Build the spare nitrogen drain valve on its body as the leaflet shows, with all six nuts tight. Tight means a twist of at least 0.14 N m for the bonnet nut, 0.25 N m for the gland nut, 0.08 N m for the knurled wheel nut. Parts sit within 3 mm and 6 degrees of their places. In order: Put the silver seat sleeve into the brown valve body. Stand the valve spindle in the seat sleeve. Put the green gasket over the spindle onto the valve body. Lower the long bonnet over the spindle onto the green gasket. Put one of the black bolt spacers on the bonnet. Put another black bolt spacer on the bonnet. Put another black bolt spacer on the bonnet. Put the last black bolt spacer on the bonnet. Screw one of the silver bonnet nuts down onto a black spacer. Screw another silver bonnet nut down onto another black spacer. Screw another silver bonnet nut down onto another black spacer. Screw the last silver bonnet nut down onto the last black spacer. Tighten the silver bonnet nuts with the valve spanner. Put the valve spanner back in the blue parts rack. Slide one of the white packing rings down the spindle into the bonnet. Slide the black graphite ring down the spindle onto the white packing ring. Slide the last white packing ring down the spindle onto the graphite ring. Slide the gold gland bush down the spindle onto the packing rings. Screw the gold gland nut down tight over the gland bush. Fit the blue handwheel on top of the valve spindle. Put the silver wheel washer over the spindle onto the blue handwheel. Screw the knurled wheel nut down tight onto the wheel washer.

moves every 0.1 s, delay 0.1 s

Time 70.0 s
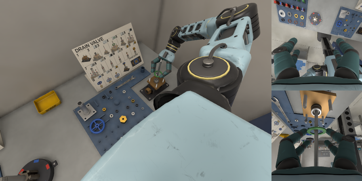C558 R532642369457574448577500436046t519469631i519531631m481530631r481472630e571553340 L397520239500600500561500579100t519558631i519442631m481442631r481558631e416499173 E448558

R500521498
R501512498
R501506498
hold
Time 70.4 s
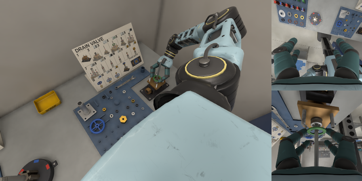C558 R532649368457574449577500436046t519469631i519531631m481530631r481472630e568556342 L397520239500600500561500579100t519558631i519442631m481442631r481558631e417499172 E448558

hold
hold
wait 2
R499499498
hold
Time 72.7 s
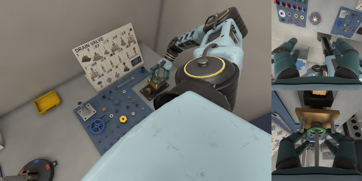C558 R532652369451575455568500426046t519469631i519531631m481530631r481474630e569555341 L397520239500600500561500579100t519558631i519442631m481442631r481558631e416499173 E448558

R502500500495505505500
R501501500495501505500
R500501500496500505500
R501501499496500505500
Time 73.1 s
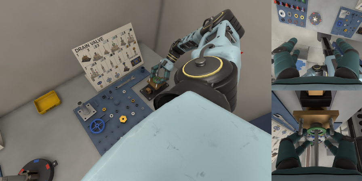C558 R532653369445569453565500424046t519469631i519531631m481530631r481473630e567558342 L397520239500600500561500579100t519558631i519442631m481442631r481558631e416499173 E448558

R502501499496500506500
R501501499496500506500
R501501499496500505500
R501501499496500504500
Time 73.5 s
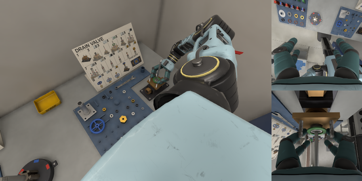C558 R532653369440563450564500424046t519469631i519531631m481530631r481473630e562563344 L397520239500600500561500579100t519558631i519442631m481442631r481558631e416499173 E448558

R501501499496500504500
R500501499
R500501499498500503500
hold
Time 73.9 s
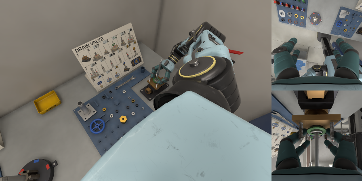C558 R533654369438558448564500424046t519469631i519531631m481530631r481473630e559568344 L397520239500600500561500579100t519558631i519442631m481442631r481558631e417499172 E448558

hold
hold
hold
R500498498t500502500i500497500
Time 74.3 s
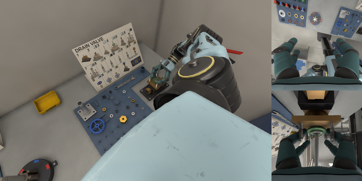C558 R533654369437557447564500423046t519469631i519531631m481530631r481473630e558569344 L397520239500600500561500579100t519558631i519442631m481442631r481558631e416499173 E448558

R500495499t500499500i500499500
R500487499t500498500i500502500m500502500r500498500
R501478499t500496500i500504500m500505500r500495500
R500465497t500494500i500506500m500507500r500492501
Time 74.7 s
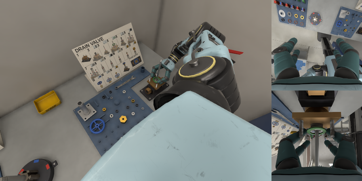C558 R532650369437558447564500423050t519467631i519533631m481531631r481471630e561565344 L397520239500600500561500579100t519558631i519442631m481442631r481558631e417499172 E448558

R498454495t500496500r500492501
R492444491501500499500
R485440487503500497500
R476443483505500495500r500498500e542472469
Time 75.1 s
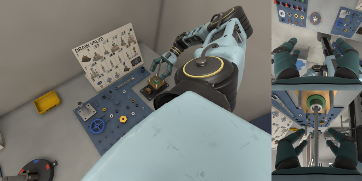C558 R530633367438560448564500423058t519463631i519537631m481536631r481464631e575551337 L397520239500600500561500579100t519558631i519442631m481442631r481558631e416499172 E448558

R467449481506500493500e533481470
R455458479508500491500
R445466478509500489500
R436475476510499488500
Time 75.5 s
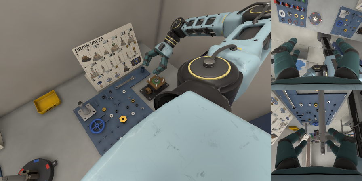C558 R516618361446571455564500423058t519463631i519537631m481537631r481463631e584545329 L396520239500600500561500579100t519558631i519442631m481442631r481558631e416499173 E448558

R431482476511499487500
R428489475513500486500
R428494475513500485500
R428499474514501485500
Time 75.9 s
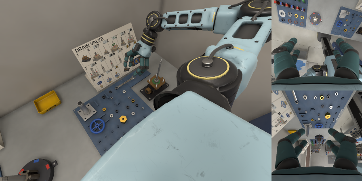C558 R491614353461586466565499424058t519463631i519537631m481537631r481463631e578546336 L397520239500600500561500579100t519558631i519442631m481442631r481558631e417499173 E448558

R428504474514501485500
R428509473514501485500e428524536
R429513472513500485500e418523530
R431517471513500486500e410519521
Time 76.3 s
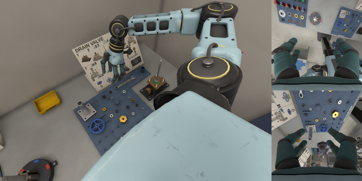C558 R466617344478596481565499424058t519463631i519537631m481537631r481463631e554555349 L397520239500600500561500579100t519558631i519442631m481442631r481558631e417499173 E448558

R433521469513500486500e406517510
R437525468512500487500
R441528468511500489500
R448530471509500492500
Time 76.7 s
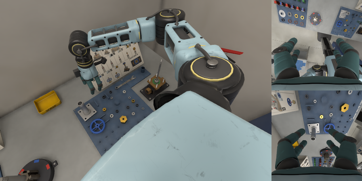C558 R444625334495600494565499424058t519463631i519537631m481537631r481463631e522561350 L397520239500600500561500579100t519558631i519442631m481442631r481558631e417499172 E448558

R456530475507501494500
R467529480
R476527485
R486523491
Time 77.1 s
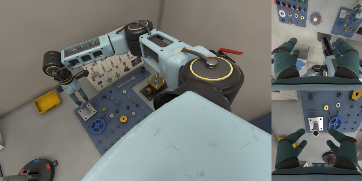C558 R430635326500600500564500424058t519463631i519537631m481537631r481463631e503566342 L397520239500600500561500579100t519558631i519442631m481442631r481558631e418499173 E448558

R494518495
R499512499
R501507499
R501503500
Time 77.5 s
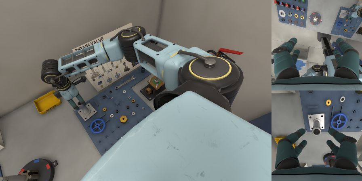C558 R427640325500600500564500424058t519463631i519537631m481537631r481463631e501568340 L397520239500600500561500579100t519558631i519442631m481442631r481558631e417499172 E448558

hold
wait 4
R503500501
hold
hold
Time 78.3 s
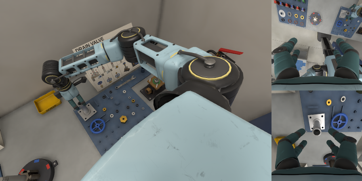C558 R427641325500600500564500424058t519463631i519537631m481537631r481463631e501568340 L397520239500600500561500579100t519558631i519442631m481442631r481558631e417499172 E448558

hold
hold
R502505500t500512500i500488500m500488500r500512500
R503512501
R503518501t500512500i500488500m500488500r500512500
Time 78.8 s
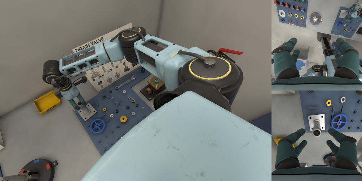C558 R428642325500600500564500423049t519468631i519533632m481533631r481467631e501569340 L397520239500600500561500579100t519558631i519442631m481442631r481558631e417499172 E448558

R503519501t500502500i500496499m500496499r500504499
R502516500t500503500i500495499m500496499r500504499
R502512500
Rt500503499i500495499m500496499r500504499
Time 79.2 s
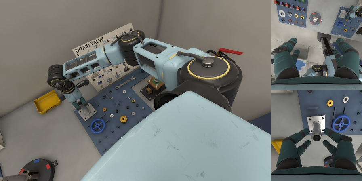C558 R428648326500600500564500424034t519475631i519525631m481525631r481475631e501571339 L397520239500600500561500579100t519558631i519442631m481442631r481558631e417499172 E448558

R502503499t500502500i500498500m500499501r500502501
Rt500502500i500497500m500498500r500502500
Rt500499501i500501501m500501501r500499501
R501499500t500500501m500500501r500500501
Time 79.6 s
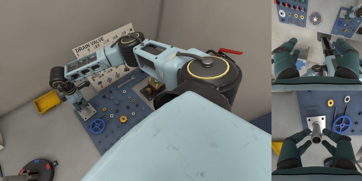C558 R428650325500600500564500424028t519477631i519522631m481522631r481478631e501572339 L397520239500600500561500579100t519558631i519442631m481442631r481558631e417499172 E448558

Rt500505500i500496500m500496500r500504500
Ri500495500m500495500
Rt500506500m500494500r500505500
Rt500505500i500495500m500495500r500505500
Rt500505500i500495500m500495500r500505500
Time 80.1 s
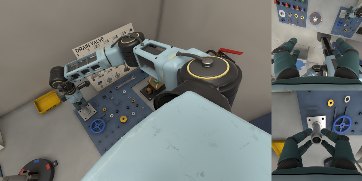C558 R428650326500600500564500424019t519483631i519518631m481518631r481482631e501572339 L397520239500600500561500579100t519558631i519442631m481442631r481558631e417499172 E448558

Rt500506500i500495500m500495500r500505500
Rt500506500i500495500m500495500r500505500
Rt500505500i500495500m500499500r500500499
Rt500506500i500495500r500499500
